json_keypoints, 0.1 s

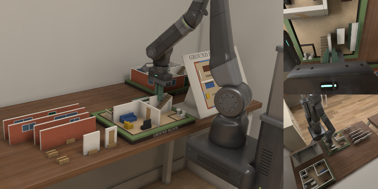R 418 46 888, 0 0 -100, 100 -1 0, 7. Base. Camera -667 1121 1460, 70 -63 -35, -65 -76 6
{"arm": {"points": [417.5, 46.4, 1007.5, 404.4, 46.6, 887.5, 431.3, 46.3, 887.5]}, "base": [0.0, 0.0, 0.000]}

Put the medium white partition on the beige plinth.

{"arm": {"points": [417.3, 46.2, 1003.4, 407.9, 46.3, 883.4, 428.4, 46.0, 883.5]}, "base": [0.1, 0.1, 0.000]}
